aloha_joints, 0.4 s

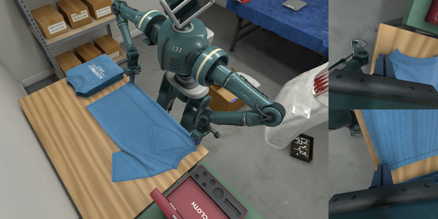R joints 74 92 -142 141 -164 51 -10, 171 -321 824, 17 1 -98, 98 -2 17, 4. L joints -48 83 -18 141 -165 60 -16, 174 323 820, 18 7 -98, 98 -1 18, 3. Torso joints 459. Base. Camera 683 623 1871, -39 -46 -80, -76 65 0
[-0.836, 1.450, -0.305, 2.465, -2.874, 1.044, -0.279, 0.03, 1.298, 1.597, -2.472, 2.464, -2.857, 0.897, -0.177, 0.03, 0.459, 0.000, 0.000, 0.000]

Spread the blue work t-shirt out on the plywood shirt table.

[-0.848, 1.450, -0.280, 2.462, -2.826, 1.049, -0.308, 0.29, 1.298, 1.604, -2.467, 2.469, -2.834, 0.903, -0.196, 0.29, 0.461, 0.000, 0.000, 0.000]
